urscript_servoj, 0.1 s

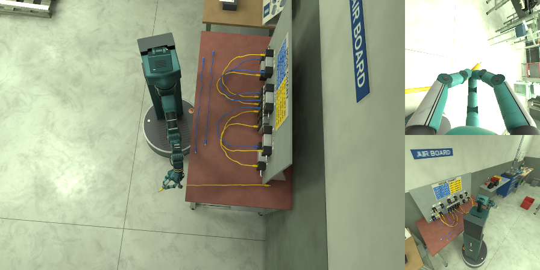R joints 4 41 103 -4 -101 102, 638 -148 110, 34 -71 -62, -65 -65 39, 0, tips 0 -10 154, 5 3 152, -8 5 154. Torso joints 507. Base. Camera 973 -48 2122, -29 10 -95, 25 97 3
servoj([0.0715, 0.7234, 1.7912, -0.0743, -1.7589, 1.7751])
rq_move(255)
set_thumb([0.000, -0.010, 0.154])
set_index([0.005, 0.003, 0.152])
set_middle([-0.008, 0.005, 0.154])
set_torso([0.507])
set_base([0.000, 0.000, 0.0000])

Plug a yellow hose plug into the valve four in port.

servoj([0.0748, 0.7194, 1.7963, -0.0709, -1.7568, 1.7729])
set_thumb([0.000, -0.001, 0.149])
set_index([-0.001, -0.001, 0.148])
set_middle([0.003, -0.002, 0.148])
set_base([0.000, 0.000, 0.0003])
